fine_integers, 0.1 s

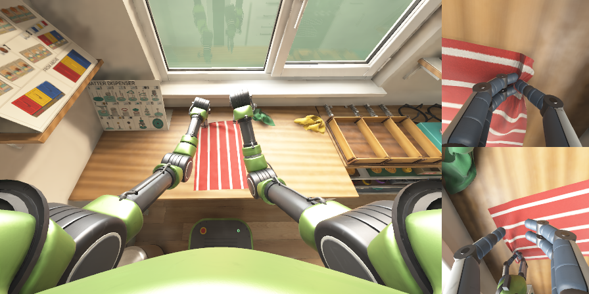R 678 -93 934, 13 -2 -99, -98 14 -14, 32, tips 0 -25 146, 12 24 147, -12 24 147. L 737 103 799, -3 0 -100, 99 10 -3, 0, tips 0 7 145, 12 -4 147, -12 -3 147. Base. Head 0 58. Camera 104 0 1549, 53 0 -85, 0 -100 0
67827,-9263,93419,-19926,23082,-1584,3171,0,-2502,14567,1152,2365,14654,-1151,2393,14676,73711,10304,79903,-20955,-23143,346,0,0,739,14519,1152,-388,14696,-1151,-307,14657,0,0,0,-13,10129

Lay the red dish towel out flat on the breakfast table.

67829,-9258,93424,-19925,23081,-1585,3232,0,-2549,14598,1151,2400,14663,-1152,2428,14685,73640,10253,81622,-20964,-23149,325,0,0,-2137,12610,1152,2128,13249,-1151,2082,13226,8,-13,-2,-11,10128
